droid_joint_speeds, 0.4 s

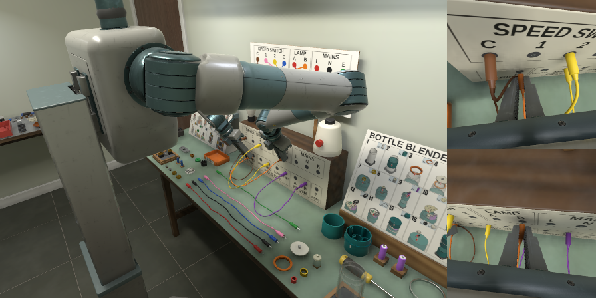R joints 79 17 -117 102 -144 58 -66, 631 8 988, 50 18 -85, 0 -98 -21, 11. L joints 70 46 -118 100 23 -31 104, 629 233 908, 50 -27 -83, 0 -95 31, 11. Torso joints 946. Camera -158 -741 1592, 49 74 -45, 81 -58 -7

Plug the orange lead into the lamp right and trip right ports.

[0.01, -0.01, 0.00, -0.09, 0.05, -0.07, -0.07, 1.00, 0.02, -0.05, -0.02, -0.10, 0.07, 0.06, -0.04, 1.00, 0.000]
